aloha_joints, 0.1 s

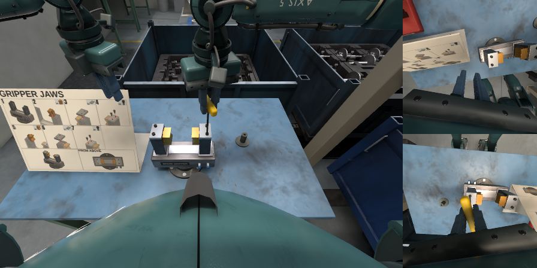R joints 110 19 -98 99 -71 86 61, 412 -22 297, 0 0 -100, -29 96 0, 16. L joints 113 49 -100 104 -74 93 -150, 444 216 315, 0 0 -100, -42 -91 0, 18. Torso joints 404. Base. Head -1 51. Camera 105 -1 567, 63 -1 -77, -1 -100 0
[1.964, 0.848, -1.746, 1.812, -1.289, 1.628, -2.623, 0.17, 1.924, 0.335, -1.712, 1.732, -1.241, 1.495, 1.067, 0.15, 0.404, 0.000, 0.000, 0.000, -0.011, 0.884]

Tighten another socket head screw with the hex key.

[1.964, 0.846, -1.747, 1.810, -1.289, 1.628, -2.624, 0.17, 1.949, 0.326, -1.743, 1.730, -1.221, 1.477, 1.393, 0.00, 0.404, 0.000, 0.000, 0.000, -0.011, 0.883]
